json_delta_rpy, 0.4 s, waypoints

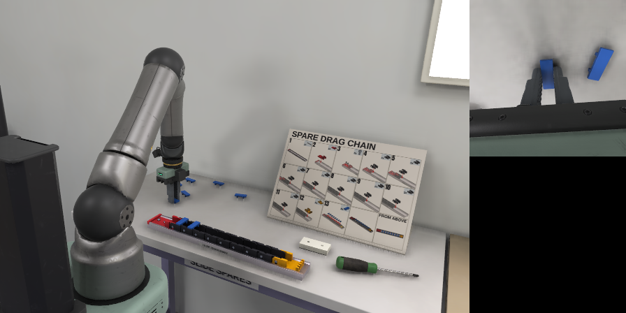R 535 204 16, 0 0 -100, 99 -15 0, 15. Base. Camera -469 -567 603, 83 45 -32, 48 -88 2

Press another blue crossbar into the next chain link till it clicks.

{"arm": {"position": {"x": -2.1, "y": -3.4, "z": 11.0}, "grip": 0.00}, "base": {"forward": 0.0, "left": 0.2, "turn_left": 0.0}}
